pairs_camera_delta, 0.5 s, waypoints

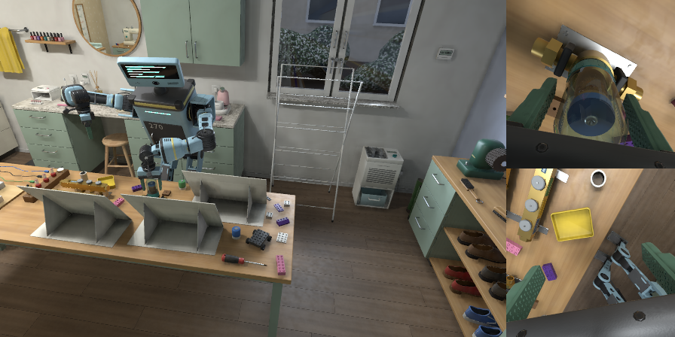R -916 -201 1698, -4 86 51, -51 -46 73, 110. L -540 104 1624, -3 86 52, -99 2 -10, 74. Base. Camera 1057, 3 -86 -52

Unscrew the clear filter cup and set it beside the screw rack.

R: position x=+0 y=+0 z=+0 | L: position x=-1 y=+0 z=+0 rotation rx=-1.8 ry=+50.6 rz=+30.6 | base forward=+0 left=+0 turn_left=+0.0
